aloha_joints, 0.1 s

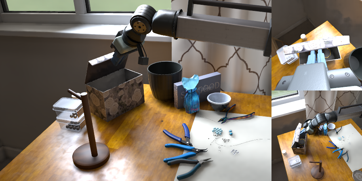R joints 0 97 214 213 -20 -58 31, 1104 -72 199, 61 -30 -73, -45 -90 0, 9. Camera 665 805 572, 35 -82 -45, -93 -36 -8
[0.007, 1.688, 0.214, 0.213, -0.357, -1.019, 0.539, 0.10]

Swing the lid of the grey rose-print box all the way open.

[0.027, 1.711, 0.236, 0.236, -0.303, -1.100, 0.486, 0.10]
